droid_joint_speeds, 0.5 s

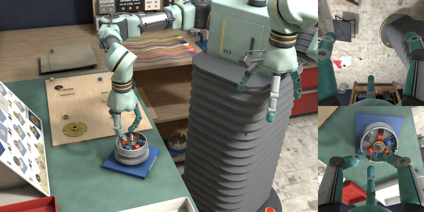R joints 89 24 -87 84 -129 113 116, 556 -112 917, 0 -1 -100, 4 100 -1, 29, tips 0 -22 147, 19 11 146, -20 11 146. L joints 128 53 -99 111 -106 127 -76, 401 274 1133, 0 0 -100, 0 -100 0, 142, tips 0 82 147, 71 -41 147, -71 -41 147. Torso joints 328. Base. Camera 1159 589 1601, -62 -57 -54, -68 73 2

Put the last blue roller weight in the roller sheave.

[0.05, 0.77, -0.08, 0.72, 0.10, -0.10, -0.64, 0.80, 0.000, 0.000, 0.000, 0.000, 0.000, 0.000, 0.000, 0.000, 0.000, 0.00, 0.00, 0.00, 0.00, 0.00, 0.00, -0.01, 0.00, 0.000, 0.000, 0.000, 0.000, 0.000, 0.000, 0.000, 0.000, 0.000, 0.000, 0.000, 0.000, 0.000]
